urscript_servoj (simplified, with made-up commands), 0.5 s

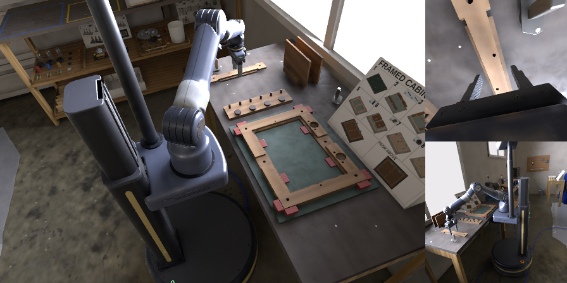R joints -53 68 45 0 67 55, 435 503 26, 1 0 -100, 3 100 0, 66. Torso joints 488. Base. Camera 5 -637 846, 14 66 -74, 94 -32 -10
servoj([-0.9297, 1.1855, 0.7807, -0.0011, 1.1670, 0.9601])
rq_move(103)
set_torso([0.488])
set_base([0.000, 0.000, 0.0000])

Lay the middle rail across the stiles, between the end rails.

servoj([-0.9287, 1.2111, 0.7736, 0.0007, 1.1589, 0.9583])
set_base([0.000, 0.000, 0.0001])
